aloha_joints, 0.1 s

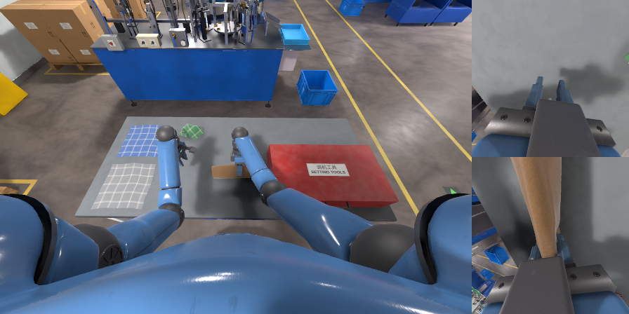R joints -21 31 61 10 -114 -66, 487 -19 843, -41 0 -91, 91 0 -41, 26. L joints 8 16 98 0 -112 61, 521 280 901, 3 0 -100, 94 -34 3, 30. Torso joints 705. Base. Head 0 58. Camera 100 0 1616, 53 0 -85, 0 -100 0
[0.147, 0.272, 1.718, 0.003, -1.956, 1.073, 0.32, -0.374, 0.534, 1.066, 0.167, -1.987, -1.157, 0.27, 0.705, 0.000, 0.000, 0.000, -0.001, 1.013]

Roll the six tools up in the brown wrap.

[0.147, 0.271, 1.719, 0.003, -1.956, 1.073, 0.32, -0.368, 0.570, 0.989, 0.176, -1.980, -1.165, 0.18, 0.705, 0.000, 0.000, 0.001, 0.000, 1.013]
